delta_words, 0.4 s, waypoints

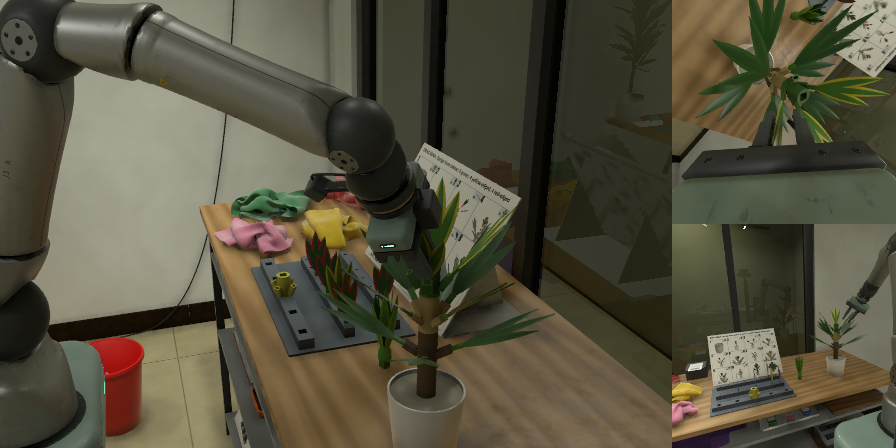R 104 366 808, 38 82 43, 22 -53 82, 26. Base. Camera 703, -1 37 93, 100 2 0

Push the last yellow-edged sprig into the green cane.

R left 37 up 68 near 31 tipnear 2 ccw 2 tipleft 1 B500500500
